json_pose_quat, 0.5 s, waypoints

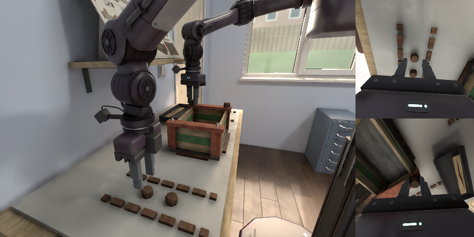R 525 19 138, 0 0 -100, 92 -39 0, 26. L 469 457 65, 0 0 -100, 9 -100 -1, 40. Camera 250 702 323, 43 -83 -34, -89 -45 -3
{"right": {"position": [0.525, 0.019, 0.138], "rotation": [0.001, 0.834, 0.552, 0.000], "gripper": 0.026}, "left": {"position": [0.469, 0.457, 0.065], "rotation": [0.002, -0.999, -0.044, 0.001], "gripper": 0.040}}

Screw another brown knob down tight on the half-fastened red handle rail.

{"right": {"position": [0.522, 0.018, 0.137], "rotation": [-0.002, 0.998, 0.058, -0.002], "gripper": 0.000}, "left": {"position": [0.468, 0.458, 0.065], "rotation": [0.003, -0.999, -0.044, 0.001]}}
